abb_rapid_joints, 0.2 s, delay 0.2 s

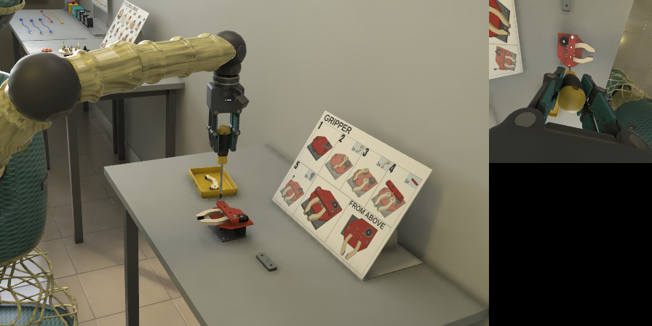R joints 140 37 59 100 -52 -87 -52, 686 -150 242, 0 0 -100, -97 -24 0, 31. Torso joints 405. Base. Camera 626 -1440 769, 8 91 -41, 100 -6 7
MoveAbsJ [140.1,36.7,58.9,100.4,-52.2,-87.0,-52.1], vmax, fine, tool0;
g_MoveTo 30.6;
Set_torso [405.0];
Set_base [0.0,0.0,0.0];

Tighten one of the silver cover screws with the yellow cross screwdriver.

MoveAbsJ [133.7,38.9,67.5,99.7,-56.4,-91.9,-99.4], vmax, fine, tool0;
g_MoveTo 0.0;
Set_base [-0.1,0.0,0.0];
